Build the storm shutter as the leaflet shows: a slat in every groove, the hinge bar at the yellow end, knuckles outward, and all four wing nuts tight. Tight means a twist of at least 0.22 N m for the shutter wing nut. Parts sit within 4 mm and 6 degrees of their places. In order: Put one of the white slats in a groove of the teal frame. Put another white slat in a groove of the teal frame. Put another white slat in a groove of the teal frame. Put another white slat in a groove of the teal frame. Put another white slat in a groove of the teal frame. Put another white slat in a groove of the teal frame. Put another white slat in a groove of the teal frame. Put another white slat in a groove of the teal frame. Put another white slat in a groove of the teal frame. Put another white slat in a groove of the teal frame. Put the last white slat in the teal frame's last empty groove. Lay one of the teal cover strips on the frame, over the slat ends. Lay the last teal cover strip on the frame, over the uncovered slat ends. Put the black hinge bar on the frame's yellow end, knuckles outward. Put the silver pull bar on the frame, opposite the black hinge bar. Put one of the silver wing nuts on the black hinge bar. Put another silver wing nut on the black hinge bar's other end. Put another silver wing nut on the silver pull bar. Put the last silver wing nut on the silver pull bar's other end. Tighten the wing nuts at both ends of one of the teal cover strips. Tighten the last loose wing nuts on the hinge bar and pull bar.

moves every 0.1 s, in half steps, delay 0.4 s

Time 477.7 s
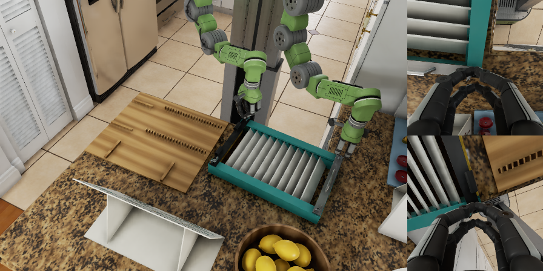C546 R553742515501600500424500565000t518496645i518505646m482505646r482496646e518699580 L640743465500600499535501594000t519503646i518494646m482496646r482505646e609704532

R500504504500614500500 L500498504498614499500
R500504504500616500500 L500498504498612499500
R502502505500614500500 L500498504500612500500
R500500504500614500500 L499500502500612500500
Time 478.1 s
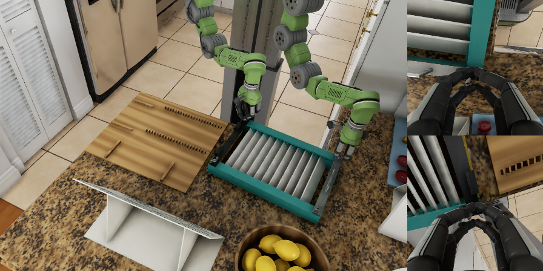C546 R553744514500600500444500583000t518496645i518504646m482505646r482496646e518702580 L640745465499600500559501581000t519503646i518494646m482496646r482505646e608703532

R499500502500614500500 L496500503498612499500
R499500502500612500500 L496500503499612497500
R501498503500612500500 L498500504501612498500
R501498503500612500500 L498500504500612500500
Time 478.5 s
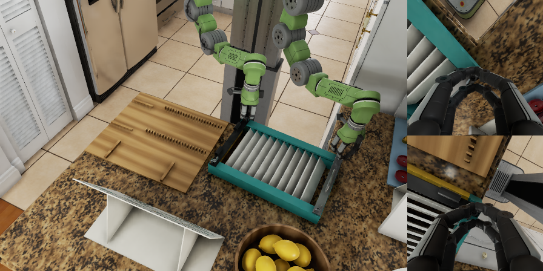C546 R553745514500600500515500599000t518496645i518504646m482505646r482496646e518699581 L640745465499600500598501520000t519503646i518494646m482496646r482505646e608701533

R499498502500612500500e499488502 L497500505500612500500
R498500504500612500500 L497500505498612499500
R498498504500612500500 L497500505498612499500
R498498504500612500500e499488502 L497500505501612498500
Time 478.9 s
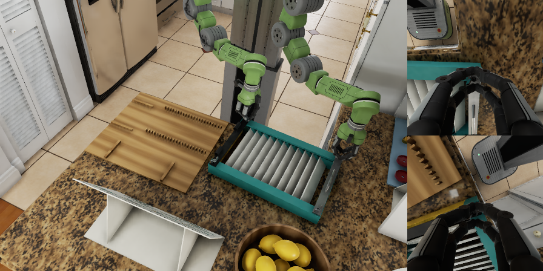C546 R553745514500600500583500555000t518496645i518505646m482505646r482496646e517695581 L640745464500600500581500441000t519503646i518494646m482496646r482505646e608698533

R496500504500606500500 L500500504501608498500
R497500505500570500500 L500500504498570499500
R498500504500528500500 L500500504498526499500
hold
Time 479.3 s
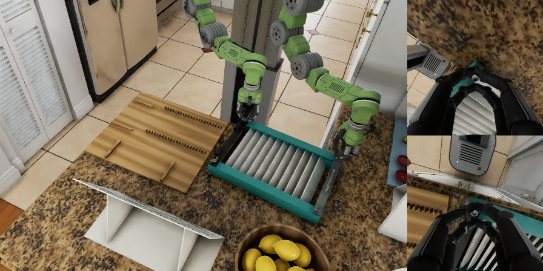C546 R553745514500600501597500475000t518496645i518505646m482505646r482496646e517692582 L640745465499600500511500401000t519503646i518494646m482496645r482505646e608694534

L501498503500500500500
hold
R501498503500494500500 L501496503500494500500
R501494503500456500500 L501492503500456500500
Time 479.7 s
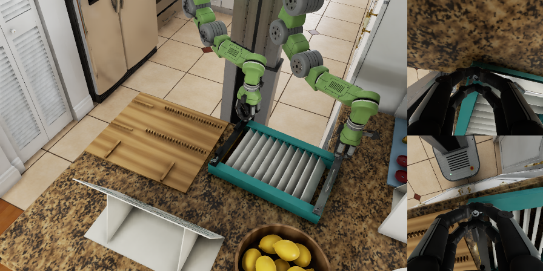C546 R553745515500600501578500437000t518496645i518505646m482505646r482496646e517690582 L639746465500600500469500405000t519503646i518494646m482496646r482505646e607692535

R501488503498410499500 L501486503500410500500
R501484503498386499500 L501482503500386500500
R498484504500380500500 L500484504500382500500
R498488504500380500500 L499488502500380500500
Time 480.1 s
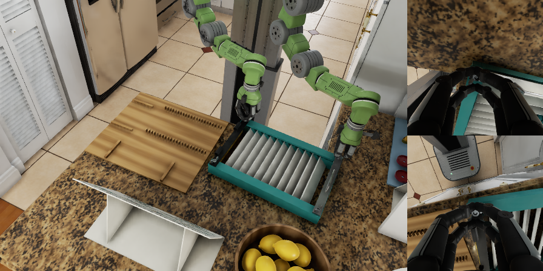C546 R553745515500600501582501442000t518496645i518505646m482505646r482496646e517690582 L640745465500600500475500403000t519503646i518494646m482496646r482505646e607692535

R498494504500380500500 L499494502499380502500
R499496502500380500500 L497496501499380502500
R501498503500380500500 L499498502500380500500
R500498504498382499500 L499498502502382501500
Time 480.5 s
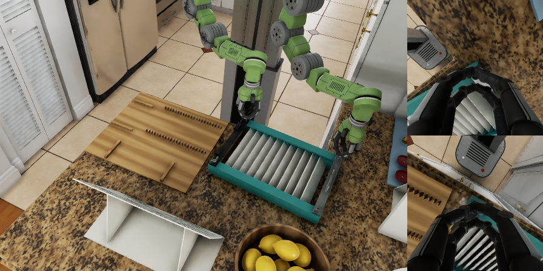C546 R553742515500600500598500522000t518496645i518505646m482505646r482496646e517692582 L640742465500600500555500416000t519503646i518494646m482496646r482505646e608695534

R500500504498380499500 L499498502502382501500
R500500504500380500500 L499498502500382500500
R499500502500380500500 L498500504500380500500
R499504502500382500500 L499504502499380502500e500506500
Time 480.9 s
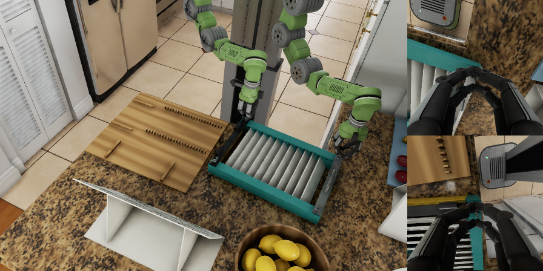C546 R553741514500600500544500590000t518496645i518505646m482505646r482496646e518695581 L640742465500600499600500491000t519503646i518494646m482496646r482505646e608699533

R499506502498384499500 L497506501499384502500
R498512504498402499500 L498512504500402500500
R496516503500434500500 L499514502500434500500
R497512501500502500500 L500510504500502500500
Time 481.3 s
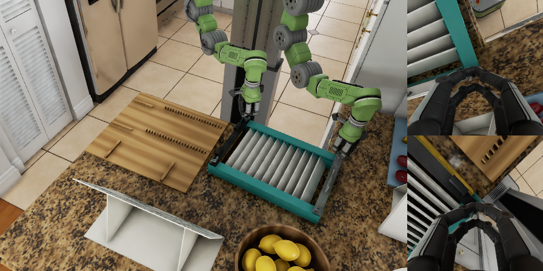C546 R554742515501600500457500590000t518496645i518505646m482505646r482496646e518699580 L640742465500600499570500571000t519503646i518494646m482496646r482505646e609703532

R499506502500572500500 L500504504500570500500
R498500504500606500500 L499502506500606500500
R500500504500612500500 L500500504498612499500
R500500504500612500500 L500500504498612499500
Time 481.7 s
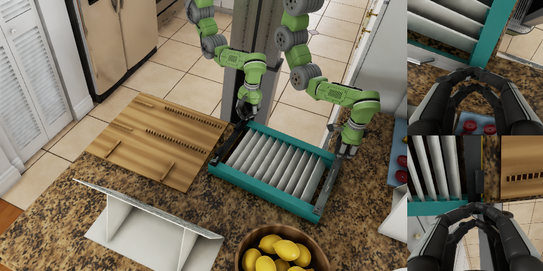C546 R554744515501600500414500551000t518496645i518505646m482505646r482496646e518704580 L640745464500600499518501598000t519503646i518494646m482496646r482505646e609705531

R502500505500612500500 L500498504500612500500
R503500504500612500500 L500498504500612500500
R501500503500612500500 L500498504498612499500
R501500503500612500500 L498500504498612499500
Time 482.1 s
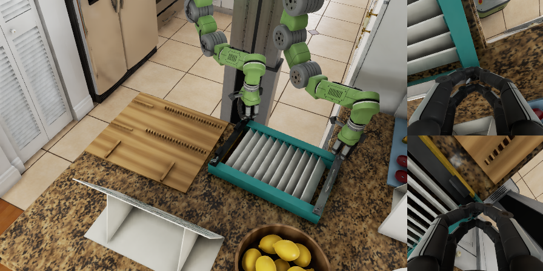C546 R553745514501600500473500596000t518496645i518505646m482505646r482496646e518701580 L640746465500600499581501559000t519503646i518494646m482496646r482505646e608703532

R498500504500614500500 L498500504501612498500
R500500504500612500500 L497500505501612498500
R501500503500612500500 L497500505500612500500
R501500503500612500500 L498500504500612500500
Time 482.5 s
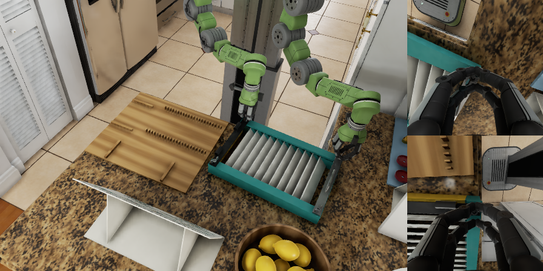C546 R553745514500600500554500584000t518496645i518504646m482505646r482496646e517697581 L640746465499600499598500479000t519503646i518494646m482496646r482505646e608700533

R498500504500612500500e500492500 L498500504498612499500
R498502504500612500500 L498500504498614499500
R498502504500606500500 L498498504498602499500
R497502505500570500500 L498492504500524500500
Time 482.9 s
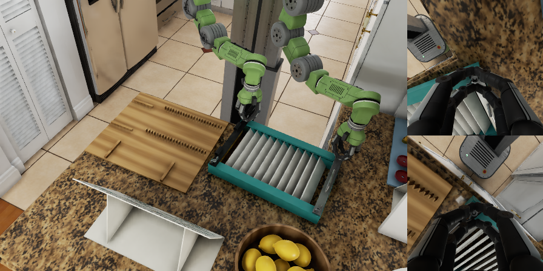C546 R554745514500600500599500516000t518496645i518505646m482505646r482496646e517693582 L640746465499600500550500414000t519503646i518494646m482496645r482505646e608697534

L500486504500436500500
L500482504500392500500
L499482502500382500500e503504495
L499486502500380500500
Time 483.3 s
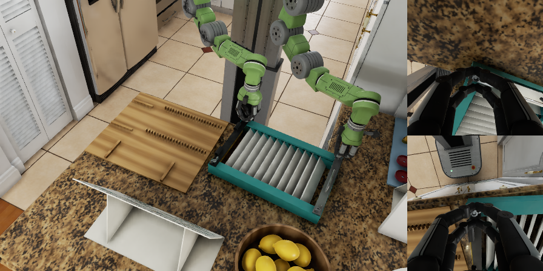C546 R553745514500600500581500442000t518496645i518505646m482505646r482496646e517690582 L640746465500600500480500402000t519503646i518494646m482496646r482505646e608693534

R499500506502494501500 L498494504500380500500
R499494506502456501500 L498496504500380500500
R499488506500408500500 L498498504499380502500
R501482503499384497500 L498498504499380502500
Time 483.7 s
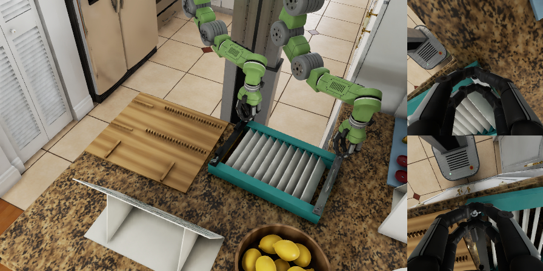C546 R553745514500600500578500438000t518496645i518505646m482505646r482496646e517689582 L640742465500600500554500416000t519503646i518494646m482496646r482505646e608694534

R501482503501380498500 L499498502502380501500
R499488502500382500500 L499500502502382501500
R497494501500382500500 L499500502499382502500
R499498502498380499500 L499502502499380502500e500510500
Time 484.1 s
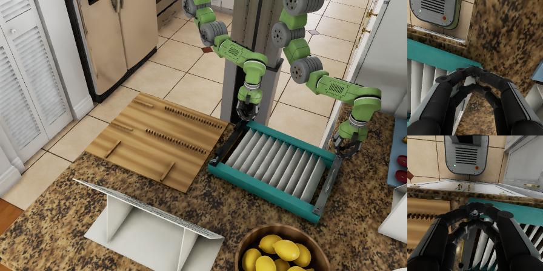C546 R553744515500600500598501478000t518496645i518505646m482505646r482496646e517690582 L640742465500600499600500491000t519503646i518494646m482496646r482505646e608698533

R499498502498380499500 L498506504500382500500
R498500504500380500500 L500510504500402500500
R498498504500380500500 L500514504500434500500
R498500504498380499500 L498512504500502500500
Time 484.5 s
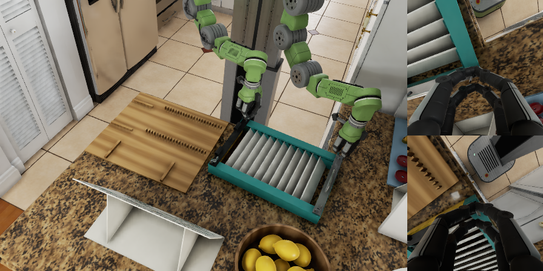C546 R554742514500600500579500562000t518496645i518505646m482505646r482496646e517693581 L640742465500600499570501571000t519503646i518494646m482496646r482505646e609702532

R499500502498382499500 L496504503500568500500
R498504504500382500500 L498500504500600500500
R498506504500384500500 L500500504500608500500
R498512504498404499500 L500502504500608500500
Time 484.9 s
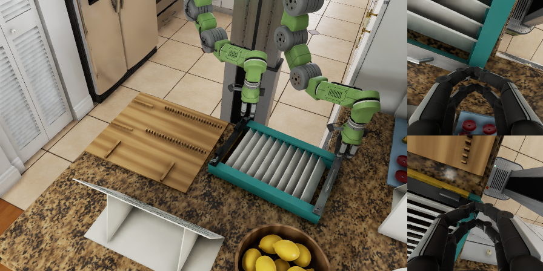C546 R554742514501600500500500600000t518496645i518505646m482505646r482496646e518697580 L640745465500600500518500598000t519503646i518494646m482496646r482505646e609705532

R500516504498432499500 L500502504498608499500
R500514504500498500500e500516500 L500502504498610499500
R499504502500564500500 L500502504500610500500
R498502504500596500500 L497500505501608498500
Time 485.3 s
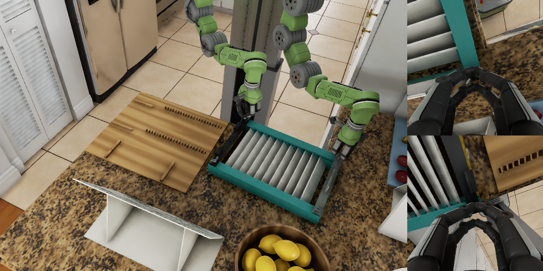C546 R554743514501600500425500566000t518496645i518505646m482505646r482496646e518701580 L640746465500600500579500561000t519503646i518494646m482496646r482505646e608703532

R499502506500602500500 L496500507501608498500
R500500509500604500500 L496500509500608500500
R500500509500604500500 L497498510500608500500
R500502509500606500500 L497500510500608500500
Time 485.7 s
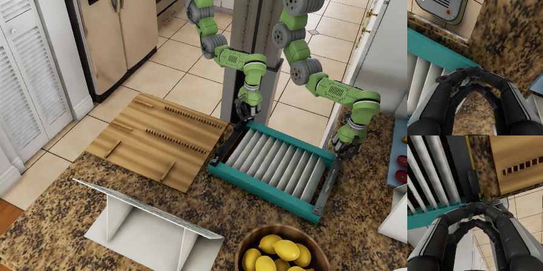C546 R554745514501600500433501574000t518496645i518504646m482505646r482496646e518704580 L640746464499600499599501485000t519503646i518494646m482496646r482505646e608700533

R501502507500606500500 L498502508500608500500
R501502507500598500500t500531478 L498502508501600498500
R501502507500590500500 L501502507499590497500r500453461
R501504507500580500500 L499502506498576499500t498469477m500537468
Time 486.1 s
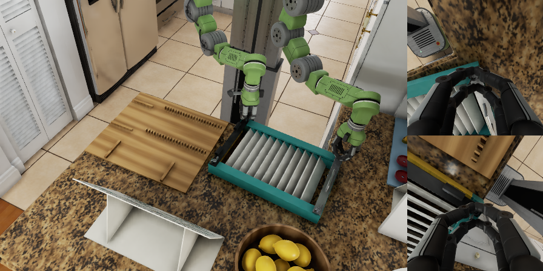C546 R553745514500600499501501600000t518495645i518504646m482505646r482496646e518700581 L640745464499600500558500418000t519503646i518494646m482498645r482506647e608697534

R501508507503566499500i500460465r500541465 L498506504500564500500r500450459
R501508507503542499500i500462466 L496508503502538501500t498470478m500534470
Rt500536476i500463467m500452461r500538468 L497506505500516500500
Rm500451460 Li500545464
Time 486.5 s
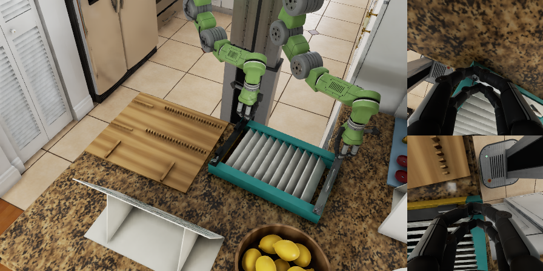C546 R553744514500600499563501577000t518492646i518501645m482506647r482498645e517696581 L640745465500600499492499400000t520502645i518494646m482503642r482510648e608694534

Rr500536469
Rm500451459 L496506507503500499500
R503506508500492500500 L497504505503488499500
R503504508500478500500 L497502505500474500500
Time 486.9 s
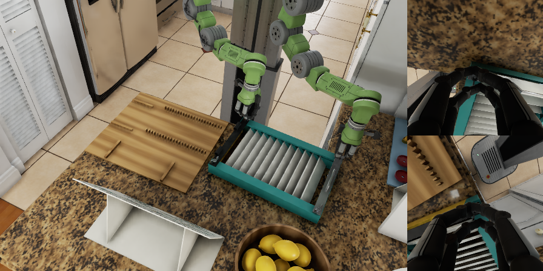C546 R553744514500600500579500561000t519490647i518498644m482509648r482502643e517695581 L640745464500600499470499405000t520500645i518492646m482504642r482511648e608692534

R503500508499460497500 L497498505500460500500
R501496507499450497500e500514500 L497494505500448500500e499502497
R501486507500456500500 L497484505500454500500
R500474504500470500500i500460465 L497472505500468500500
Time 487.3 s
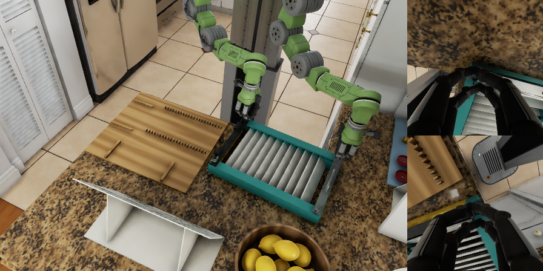C546 R553744514499600500575501566000t519491647i518499644m482509648r482502643e517695581 L640745464500600500476500403000t520501645i518492646m482503643r482510648e608692534

R501456503500486500500t500533477i500459464 L499456502500484500500
R499444502t500532478i500459464m500452460 L501444503
R500442500t500522486i500470477m500463473r500525481 L501440503t500482486i500534476m500524481r500461472
R500450500t500498497i500500495m500493492r500496498 L500448504t500507498i500505494m500495498r500492492
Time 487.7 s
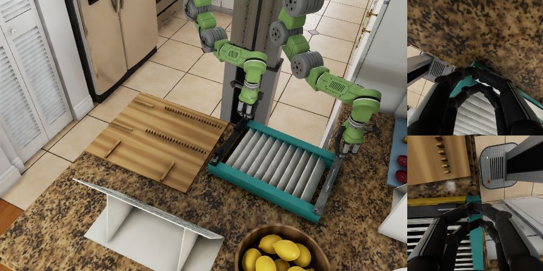C546 R554742515500600500551500586000t519493646i518502646m482509648r482501643e517696581 L640743465500600500508500400000t519501645i518492646m482502643r482510648e608693534

R499462502t500477501i500526501m500520499r500470504 L501460503t500523501i500478501m500469504r500519498
R498474504t500474502i500530502m500524500r500468504 L499474502t500526502i500472503m500467505r500524500
R498488504t500480502r500474503 L499488502t500522502i500476503r500523502
hold
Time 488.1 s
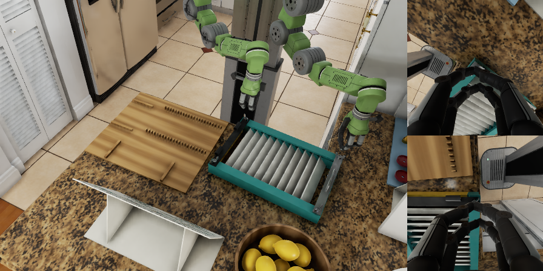C546 R554731514500600500548500588000t519493645i518503646m482509648r482500643e518691580 L640732465500600500512500401000t519504645i518494645m482501643r482509648e608688533

Li500496500
L498498504
hold
hold
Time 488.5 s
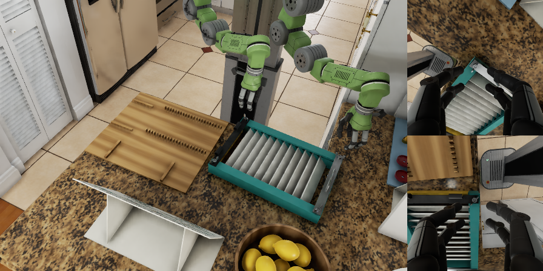C546 R554726514500600500548500588046t519468647i518530647m482530647r482470647e519687579 L640727465500600500512500401046t519531647i518470647m482470647r482531647e608684533

hold
hold
hold
hold
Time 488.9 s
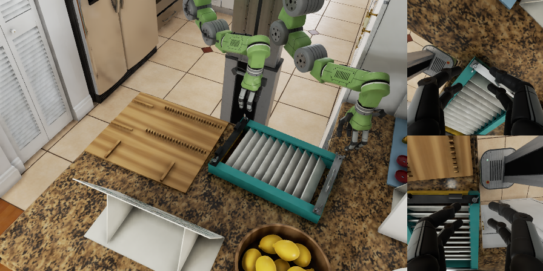C546 R554726514500600500548500588050t519467647i518533647m482532647r482467647e519687579 L640727465500600500512500401050t519533647i518468647m482467647r482533647e608684533

hold
hold
hold
hold
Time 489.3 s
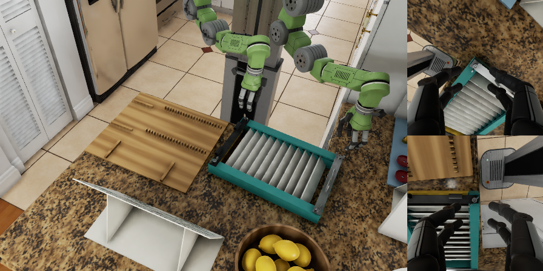C546 R554726514500600500548500588050t519467647i518533647m482532647r482467646e519687579 L640727465500600500512500401050t519533647i518468647m482467647r482533647e608684533

done
